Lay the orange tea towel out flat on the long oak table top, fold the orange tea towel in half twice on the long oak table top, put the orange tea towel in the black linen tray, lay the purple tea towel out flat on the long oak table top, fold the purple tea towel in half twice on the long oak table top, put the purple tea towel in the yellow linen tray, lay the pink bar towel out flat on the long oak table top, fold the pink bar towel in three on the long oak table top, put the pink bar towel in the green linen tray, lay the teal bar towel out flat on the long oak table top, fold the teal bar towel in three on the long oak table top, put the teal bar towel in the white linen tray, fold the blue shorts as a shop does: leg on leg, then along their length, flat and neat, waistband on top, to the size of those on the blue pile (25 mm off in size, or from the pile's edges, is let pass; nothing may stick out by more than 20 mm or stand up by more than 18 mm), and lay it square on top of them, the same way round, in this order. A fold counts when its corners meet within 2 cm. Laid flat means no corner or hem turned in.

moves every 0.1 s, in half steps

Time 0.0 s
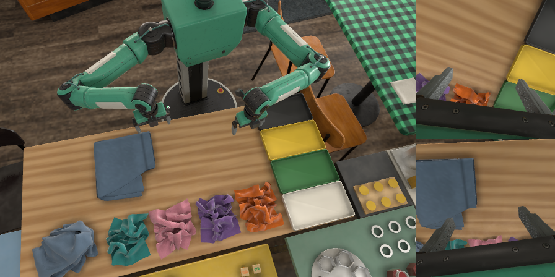C566 R456760373500600500593500535110e377744403 L551766375500600500593500536110e620735432

R502498502 L502498502
B504497496
B515490485
R498500500 L498500500 B527480473
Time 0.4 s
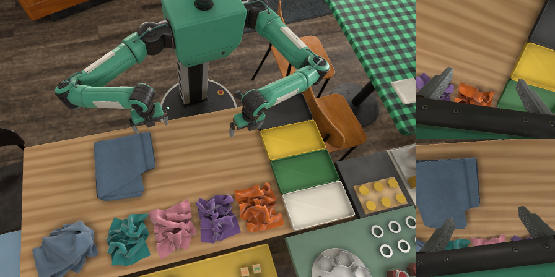C566 R451759371500600499595501533110e375745402 L546765370500600499594500533110e618735427

B535474466
B536474466
B530479471
B518487481
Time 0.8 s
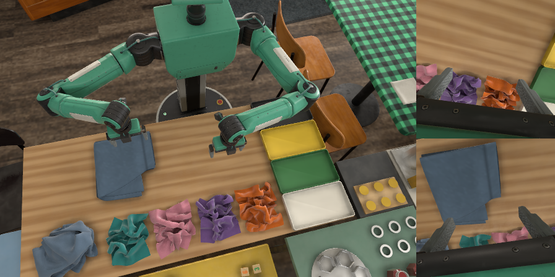C566 R432761358500600501597499524110e360745398 L527767348501600501597499524110e604735399

hold
hold
hold
hold
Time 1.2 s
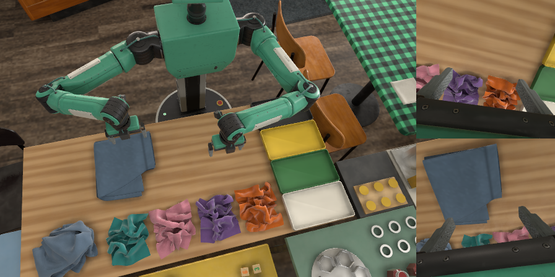C566 R433759360500600500597500523110e358744398 L527765349500600500597500523110e603735396

hold
hold
hold
hold
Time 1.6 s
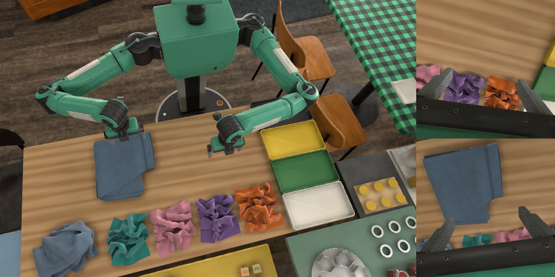C566 R432760359500600500597500523110e358744398 L526766348500600500597500523110e602735396

hold
hold
R541510490e523490468 L524506498e519482510
R583520476e548476442 L549512495e538466522
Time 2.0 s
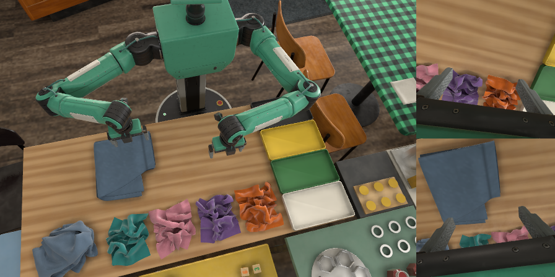C566 R437762357500600500597500523110e359744396 L529767348501600500597499523110e604734397

R608520468e561466430 L565514490e544466526
R606520468e565462434 L563516488e534486521
R597520469e566476438 L557516490
R592518469e570474443 L555516491
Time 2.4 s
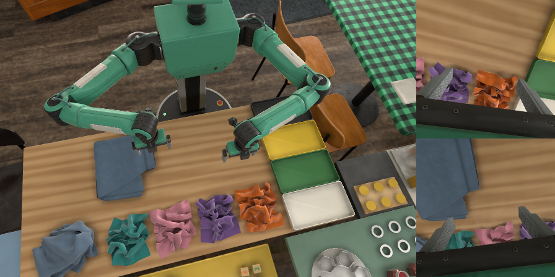C566 R459766350500600501597500523110e373737381 L542770345500600500597500523110e613730402

R593518469e574478445 L557516492
R595520469e582492446 L559518492
R601522472 L559516492
R601524474 L561518492
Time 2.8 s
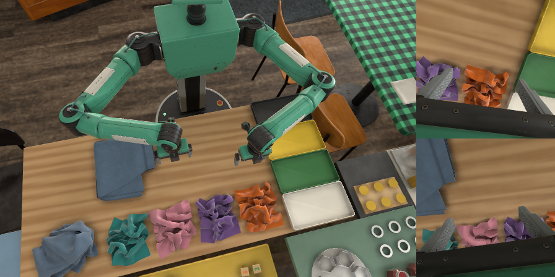C566 R479771343500600501597500523110e390734370 L554775342500600500597500523110e620732407

R597524471 L559516492
R593524469 L559516490
R593524471 L557514490
R595524473 L557514490
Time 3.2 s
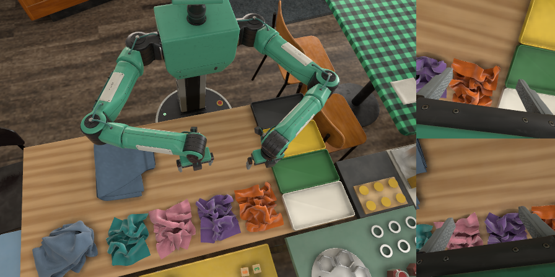C566 R500777336500600501597500523110e409736362 L567778340500600500597500523110e625735411

R595522471 L557514490
R595520469 L557516490
R593520469 L557516492
R594522467 L557516494
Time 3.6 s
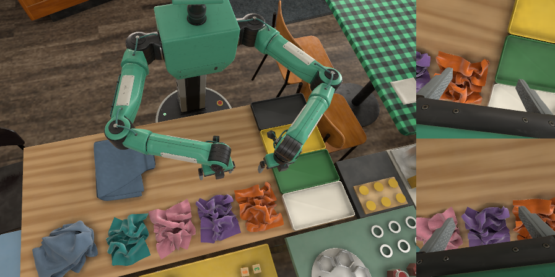C566 R520782329499600501597500523110e430738358 L580782337500600500597500523110e629737415

R594522467 L557516492
R587520470 L551516491
R554512483 L531510495
R517504496 L510502501
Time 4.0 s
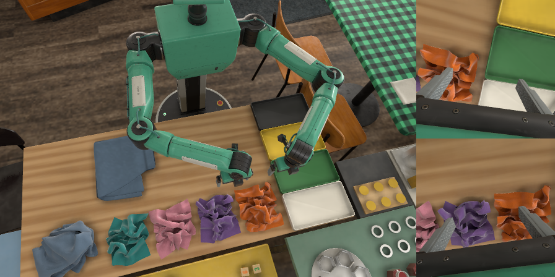C566 R536785324499600500597501523110e449739358 L589786335500600500597500523110e632739418

hold
hold
hold
hold
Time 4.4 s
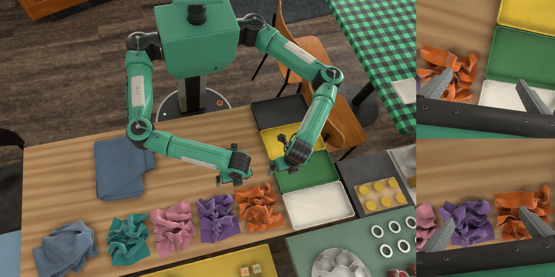C566 R535785324500600500597500523110e448739358 L589785336500600500597500523110e632738418

L498498502
R498496502
hold
L498496502
L498496502
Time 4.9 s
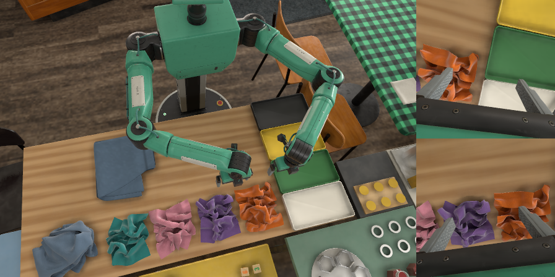C566 R535785324500600500597500523110e449739358 L589785336500600500597500523110e632738418

hold
R508518503500500500460 L492518501500500500460
R526554503500500500460 L482554498500502500460
R538582502500500500460 L475582493500502500460
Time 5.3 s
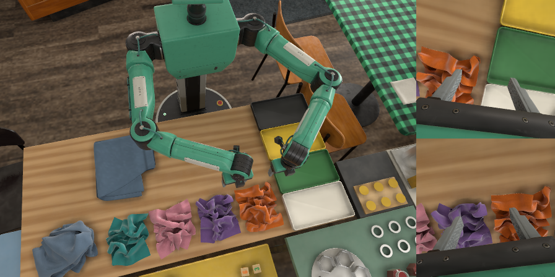C566 R539793324500600500597500523071e451741358 L586793335500600500597500523069e632741417

R542588500498500500460 L475590491498500500460
R542588502498500500467 L473592493498500500476
R540586504 L472590495
R530576505 L478578494
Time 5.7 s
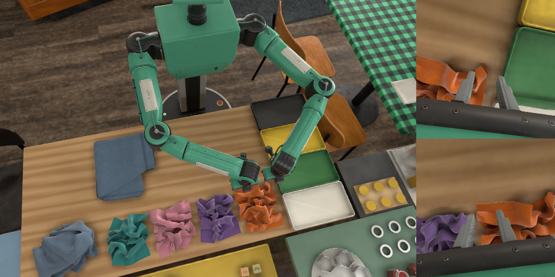C566 R548812324499600500597501523036e461751361 L581813333500600500597500523038e628750414

R512556503 L488558497
R500542502 L496542500
R498536502 L498536502
R498530502 L500528502
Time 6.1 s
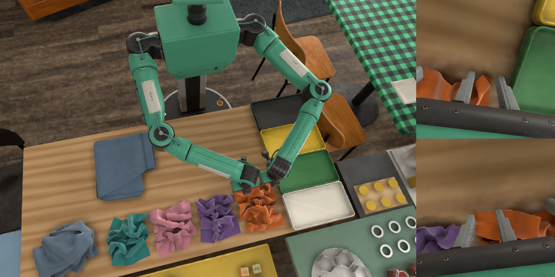C566 R549822324500600500597500523036e464756362 L581823333500600500597500523038e626756414

hold
hold
R498496502
hold
hold
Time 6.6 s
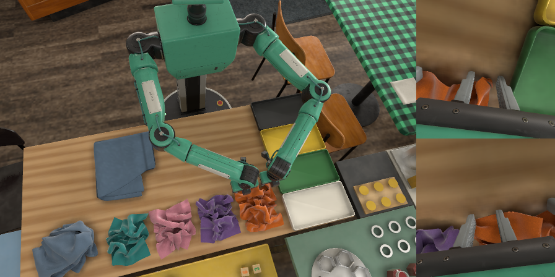C566 R549823324500600499597500523036e464757362 L581824333500600500597500523038e626756414

hold
R496498502 L496496502
hold
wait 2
R498502500 L500502496
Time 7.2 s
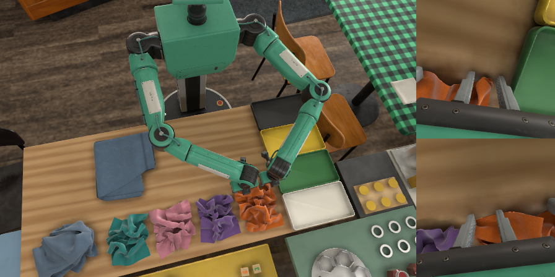C566 R549823324500600499597500523036e464757362 L581823333500600500597500523038e626756414

R498506498 L501504492
hold
hold
L498498502
hold
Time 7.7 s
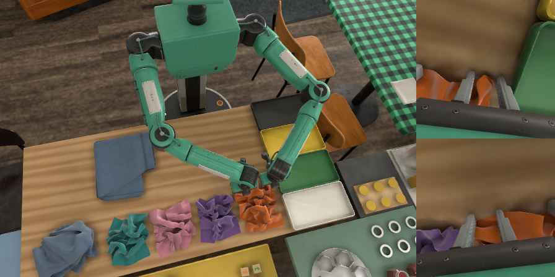C566 R549824324500600499597500523036e465758362 L581824332500600500597500523038e626757413

hold
R496502500 L498500502
R496504502
R498502502 L498500502
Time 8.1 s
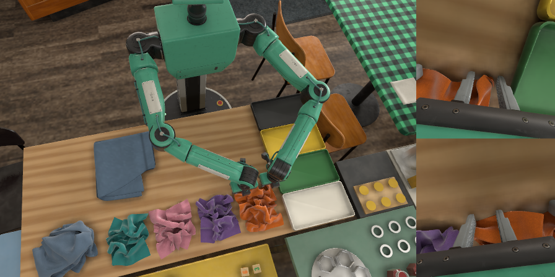C566 R549825323500600499597500523036e465758362 L581824332500600500597500523038e626757413

hold
hold
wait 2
R498502502500500500497 L498500502500500500497
hold
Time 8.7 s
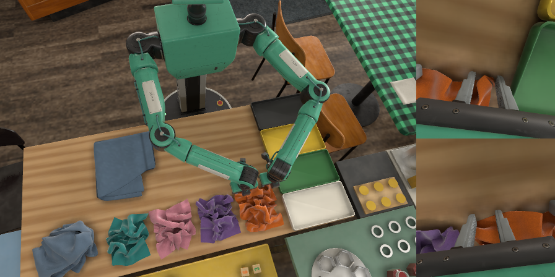C566 R549825323500600499597500523033e465758363 L581825332500600499597501523035e626757413

R496502502500500500497 L498502502500500500497
hold
R498502502500500500497 L500502502500500498497
hold
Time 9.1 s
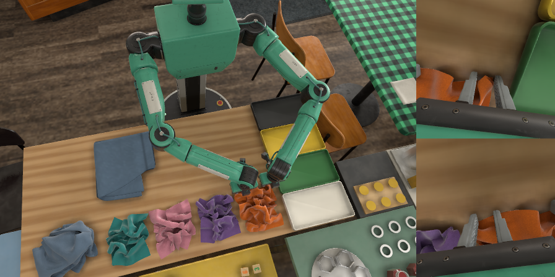C566 R549825323500600499597500523027e464758362 L581825332500600499597500523029e626757413

R498502502500500500497 L500502500502500498497
hold
R498502502500502500497 L500502502500500500497
hold
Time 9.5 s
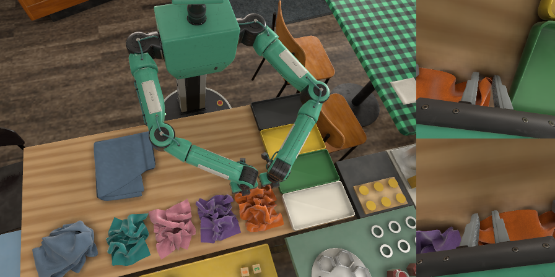C566 R549825323500600499597500523022e464758362 L581825331499600499597501522024e625757413

R498502502500500500497 L500502502500500500497
hold
R498502502502500500497 L500502502500500498497
hold
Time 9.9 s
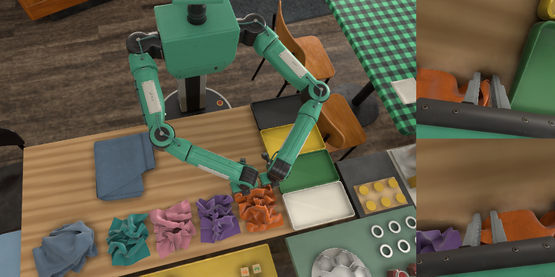C566 R549825323500600500597500523016e465758362 L581825331500600499597500522019e625757413

R498502502500500500497 L498502502502498498497
hold
R496502502500500500497 L498502502500500500497
hold
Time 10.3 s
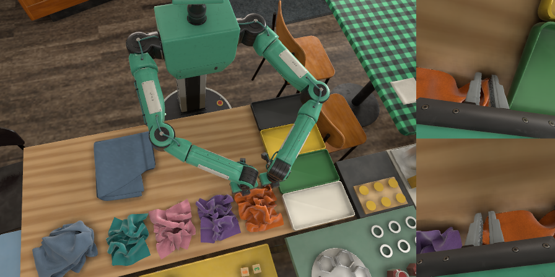C566 R549825323500600500597500523011e464758362 L581825332500600499597500523015e625757413

R498502502500500500497
hold
R498502502500500500497
hold
